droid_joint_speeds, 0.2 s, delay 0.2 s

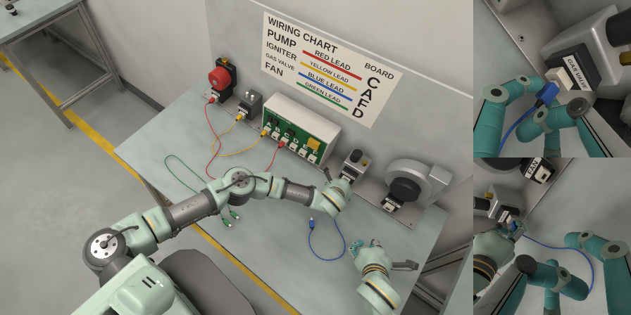R joints 53 51 -46 120 73 -87 -118, 585 -225 1008, 70 26 -67, -63 -22 -75, 36, tips 0 29 102, 22 12 146, -22 12 147. L joints 81 -6 -98 51 60 -76 -80, 745 -47 925, 74 10 -67, 67 2 75, 31, tips 0 -28 103, 18 -10 147, -18 -10 146. Torso joints 376. Base. Camera 155 -128 1896, 35 39 -85, 71 -71 -3

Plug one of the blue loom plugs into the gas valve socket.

[0.00, 0.00, 0.00, 0.00, 0.00, 0.00, 0.00, 0.74, 0.000, 0.000, 0.000, 0.000, 0.000, 0.000, 0.000, 0.000, 0.000, -0.01, 0.00, 0.00, 0.00, -0.01, 0.00, 0.01, 0.79, 0.000, 0.000, 0.000, 0.000, 0.000, 0.000, 0.000, 0.000, 0.000, 0.000, 0.000, 0.000, 0.00]
